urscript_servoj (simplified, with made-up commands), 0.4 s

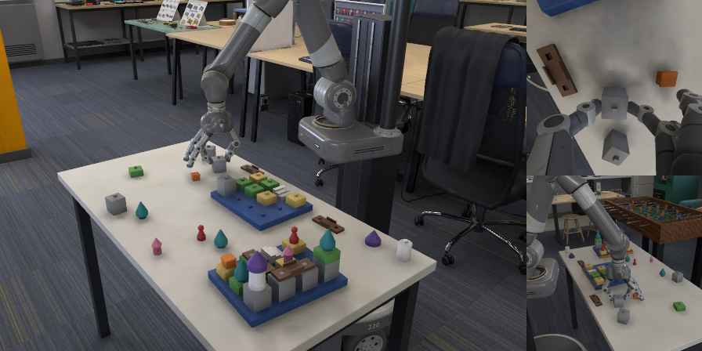R joints 3 17 -10 128 -6 41 -26, 461 -89 51, 0 0 -100, 100 -2 0, 38, tips 0 -32 175, 30 108 169, 0 30 178, -30 108 169. Torso joints 630. Base. Camera 854 1399 684, -32 -85 -42, -94 35 0
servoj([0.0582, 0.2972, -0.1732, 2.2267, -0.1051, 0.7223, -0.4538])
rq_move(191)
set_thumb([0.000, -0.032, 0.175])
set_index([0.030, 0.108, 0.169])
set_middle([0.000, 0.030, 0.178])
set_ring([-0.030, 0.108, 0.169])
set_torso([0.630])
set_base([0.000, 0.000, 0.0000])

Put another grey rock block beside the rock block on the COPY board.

servoj([0.0545, 0.2753, -0.1765, 2.2219, -0.1209, 0.7530, -0.4559])
rq_move(216)
set_thumb([0.000, -0.018, 0.172])
set_index([0.030, 0.096, 0.175])
set_middle([0.000, 0.010, 0.172])
set_ring([-0.030, 0.096, 0.176])
set_base([0.000, 0.000, -0.0001])
